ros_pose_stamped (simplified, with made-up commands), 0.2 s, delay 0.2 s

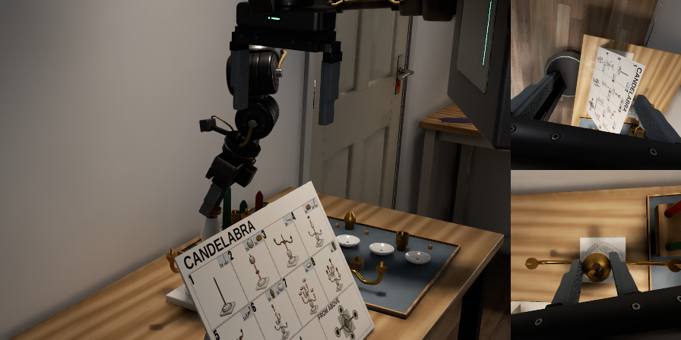R 560 -169 1000, 41 -12 -90, -28 -96 0, 37. L 420 294 1307, 0 0 -100, 87 -50 -1, 110. Camera 399 1167 1507, 5 -95 -31, -100 -7 3
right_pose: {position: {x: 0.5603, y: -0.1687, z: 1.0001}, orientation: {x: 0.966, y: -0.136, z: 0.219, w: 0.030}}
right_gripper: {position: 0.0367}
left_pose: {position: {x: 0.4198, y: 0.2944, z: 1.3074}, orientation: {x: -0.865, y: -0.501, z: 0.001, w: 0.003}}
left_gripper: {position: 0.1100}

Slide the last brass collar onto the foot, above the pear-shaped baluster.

right_pose: {position: {x: 0.5599, y: -0.1680, z: 0.9925}, orientation: {x: 0.966, y: -0.136, z: 0.220, w: 0.029}}
right_gripper: {position: 0.0250}
left_pose: {position: {x: 0.4192, y: 0.2944, z: 1.3076}, orientation: {x: -0.865, y: -0.501, z: 0.000, w: 0.003}}
